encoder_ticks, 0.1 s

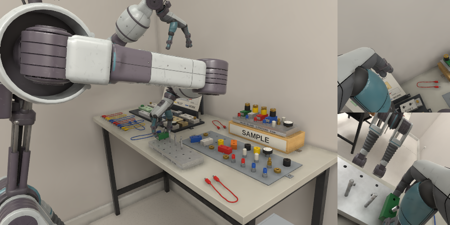R joints 91 14 -96 82 -65 89 73, 554 93 920, -1 0 -100, -99 12 1, 33, tips 21 21 153, 22 94 154, 8 56 78. L joints 91 35 -45 102 52 -105 45, 752 159 1325, 0 0 -100, -100 0 0, 119, tips 22 14 152, 30 -130 154, 6 -130 154. Torso joints 534. Camera -126 -869 1372, 58 76 -29, 78 -62 -7
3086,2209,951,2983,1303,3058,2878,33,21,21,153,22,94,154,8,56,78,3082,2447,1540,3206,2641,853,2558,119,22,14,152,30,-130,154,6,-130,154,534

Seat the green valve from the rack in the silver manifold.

3083,2209,949,2981,1299,3054,2876,18,22,43,149,25,72,150,8,56,78,3082,2447,1540,3207,2641,853,2558,119,22,14,152,30,-130,154,6,-130,154,534
